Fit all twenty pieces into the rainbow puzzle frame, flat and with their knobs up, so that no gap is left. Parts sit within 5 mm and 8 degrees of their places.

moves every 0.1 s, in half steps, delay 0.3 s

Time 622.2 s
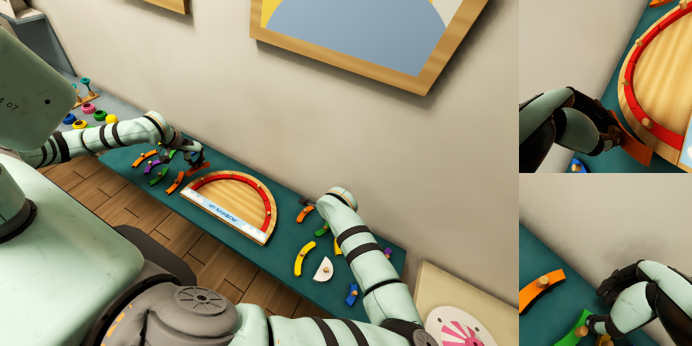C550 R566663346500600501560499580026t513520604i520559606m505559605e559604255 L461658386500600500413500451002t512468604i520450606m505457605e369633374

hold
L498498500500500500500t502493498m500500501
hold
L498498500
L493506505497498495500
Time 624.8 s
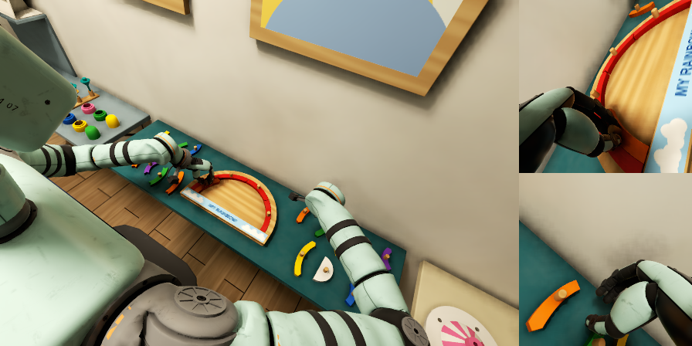C550 R560664350500600501560499580026t513520604i520559606m505559605e558608259 L467669379505600498410503456005t512469604i520448606m505455605e371639369

L498492498i500495499
L498478498i500499500
L498464498
L494462499500502500500
L490468500500506500500
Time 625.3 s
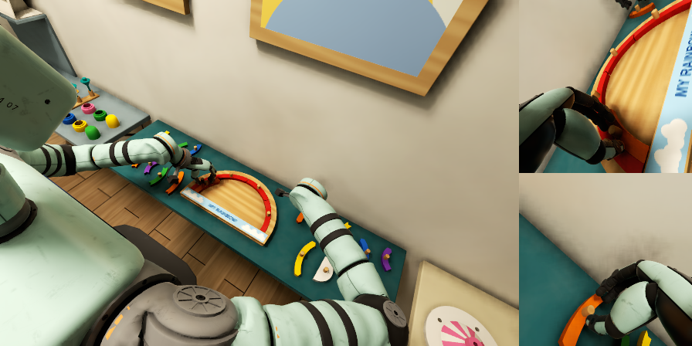C550 R552668356500600501560499580026t513520604i520559606m505559605e556613265 L467668379505600498410504456024t512478604i520440605m505442605e371639369

L479480501502514500500
L465492500502522500500
L447502500502534502500
L434506501501544504500
L427510504502548502500
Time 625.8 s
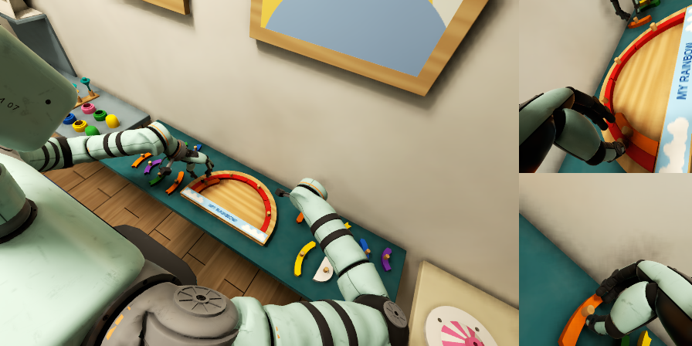C550 R552668356500600501560499580026t513520604i520559606m505559605e556613265 L464661379505600499407504463025t512479604i520441606m505441605e369635372

L428516502502548502500e438464494
L442518501502538502500
L461518501500526502500
L480510499500514502500
hold
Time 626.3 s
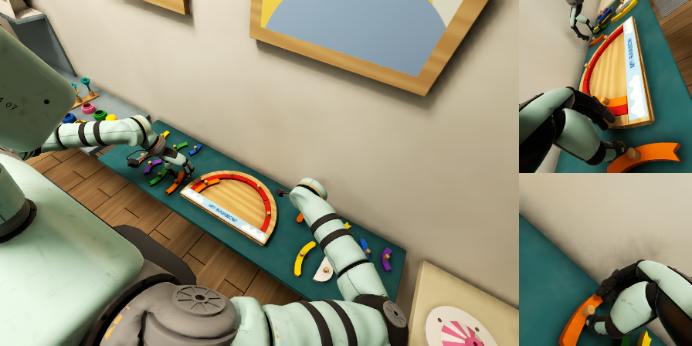C550 R552668356500600501560499580026t513520604i520559606m505559605e556613265 L447664379502600499400502500025t512479604i520441606m505441605e351625373

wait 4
L498498500
hold
L498498498
hold
hold
